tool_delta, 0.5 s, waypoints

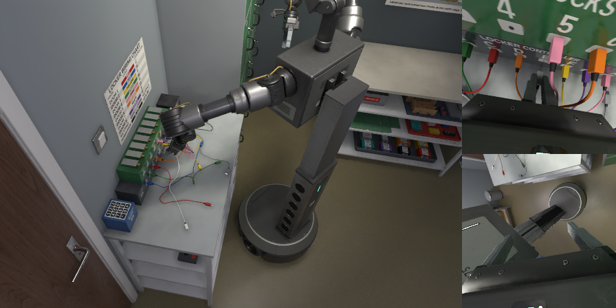R 310 869 1414, -8 83 -55, 3 55 83, 110. L -267 1282 1054, -54 84 9, 17 0 98, 11. Base. Camera 1348, 3 77 63, 100 -5 0

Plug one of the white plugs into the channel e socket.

R501500500 L500504504500500500489 B500500500
